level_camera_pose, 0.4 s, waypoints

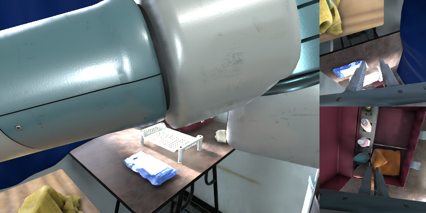R 133 317 1211, -7 99 8, 71 10 -69, 8. L -310 257 594, 25 79 56, -69 -26 68, 39. Base. Camera 461, 0 27 96, 100 -1 0
R533579553493599508571510431008 L422564398525579556431474568039 B500500500

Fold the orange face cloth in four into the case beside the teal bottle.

R533582553491599509571512431005
